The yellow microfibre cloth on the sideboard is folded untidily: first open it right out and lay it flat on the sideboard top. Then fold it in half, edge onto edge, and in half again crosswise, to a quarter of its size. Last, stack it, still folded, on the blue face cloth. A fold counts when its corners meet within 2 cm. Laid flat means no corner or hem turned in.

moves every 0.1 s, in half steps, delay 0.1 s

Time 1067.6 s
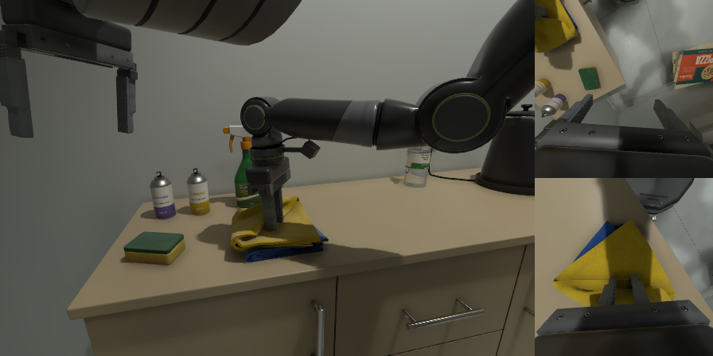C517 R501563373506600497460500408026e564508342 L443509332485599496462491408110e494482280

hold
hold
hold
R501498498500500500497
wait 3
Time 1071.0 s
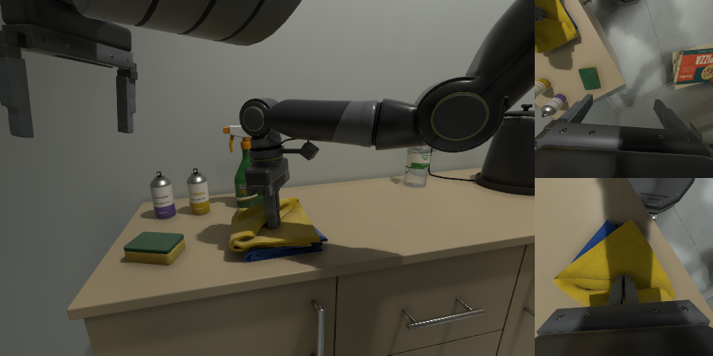C517 R501563373506600497461500408004e564508342 L443509332485599496462491408110e494482280

R506468495508494506500
R511466491507490508500
R514470491509488509500
R519478487511480508500
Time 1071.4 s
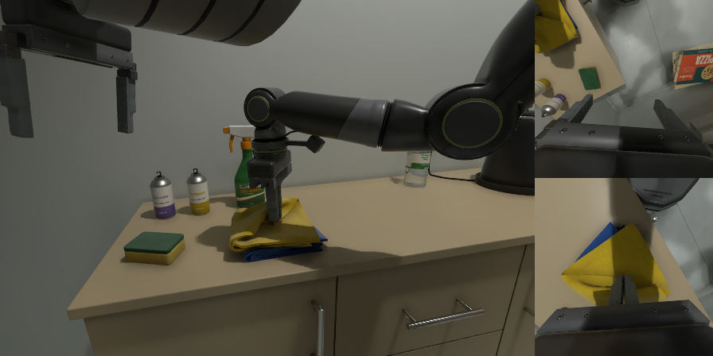C517 R503557372501600503466503406004e569512337 L443509332485599496462491408110e494482280

R527486483512474507500
R531488481512472507500
R533488479511472508500
R526492484509478504500
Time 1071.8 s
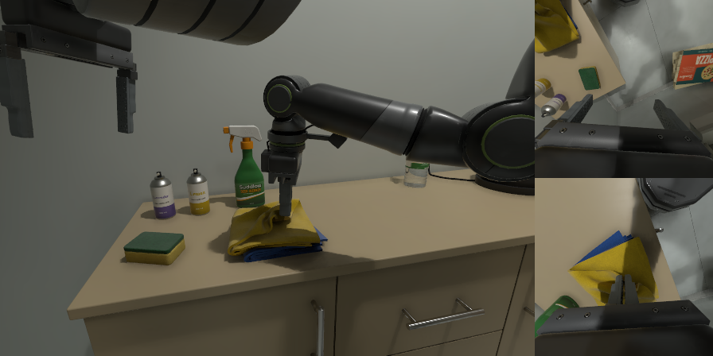C517 R508554368494599511484510402004e576517327 L443509332485599496462491408110e494481280

R518494489508486503500
hold
hold
R501498498
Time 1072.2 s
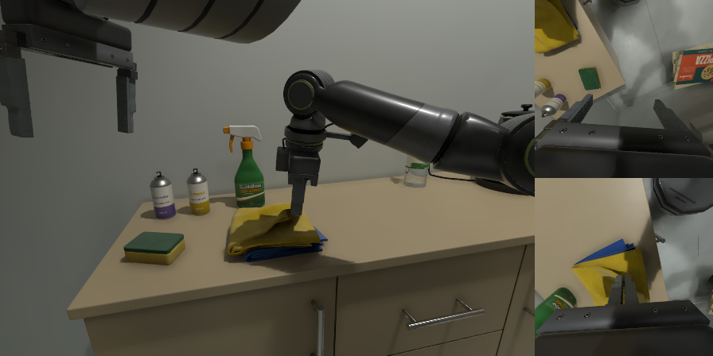C517 R512553367490598515492514401004e578518323 L443509332485599496462491408110e494481280

R502498497500498500500
hold
hold
hold
